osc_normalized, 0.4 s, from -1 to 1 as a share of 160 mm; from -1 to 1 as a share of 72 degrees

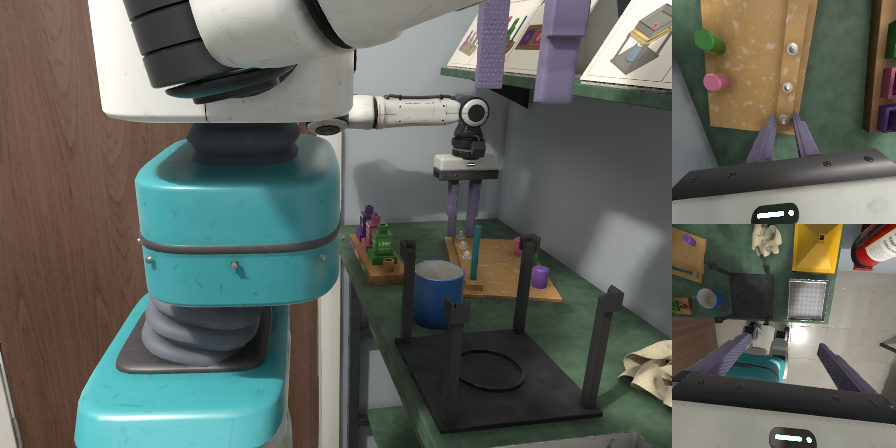R 277 -126 400, 0 0 -100, 0 -100 0, 128. L 445 529 40, 0 0 -100, -100 -10 0, 30. Base. Camera 101 -574 427, 6 95 -32, 100 -6 1

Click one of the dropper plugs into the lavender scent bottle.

[0.000, 0.000, 0.000, 0.000, 0.000, 0.000, -1.00, -0.001, 0.000, -0.028, 0.000, 0.000, 0.000, 0.53, 0.000, 0.000, 0.000]
